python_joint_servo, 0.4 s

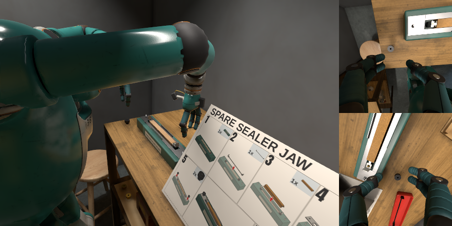R joints 105 26 -99 73 108 -70 23, 492 14 103, 0 0 -100, 76 66 0, 55, tips 0 -37 146, 12 36 146, -12 35 146. L joints 54 87 -47 137 -90 87 -24, 299 286 130, 0 0 -100, 4 -100 0, 46, tips 0 32 146, 12 -31 147, -12 -31 147. Torso joints 488. Base. Camera 182 -606 486, 31 85 -42, 94 -32 5
right.servo_j([1.840, 0.445, -1.725, 1.278, 1.889, -1.219, 0.405])
right.gripper.move(0.055)
right.move_thumb(0.000, -0.037, 0.146)
right.move_index(0.012, 0.036, 0.146)
right.move_middle(-0.012, 0.035, 0.146)
left.servo_j([0.946, 1.510, -0.819, 2.388, -1.572, 1.511, -0.418])
left.gripper.move(0.046)
left.move_thumb(0.000, 0.032, 0.146)
left.move_index(0.012, -0.031, 0.147)
left.move_middle(-0.012, -0.031, 0.147)
torso.move(0.488)
base.move(0.000, 0.000, 0.000)

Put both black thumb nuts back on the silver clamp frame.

right.servo_j([1.755, 0.447, -1.725, 1.149, 1.853, -1.216, 0.125])
right.gripper.move(0.056)
right.move_index(0.012, 0.037, 0.146)
right.move_middle(-0.012, 0.036, 0.146)
left.servo_j([0.877, 1.535, -0.828, 2.368, -1.623, 1.455, 0.057])
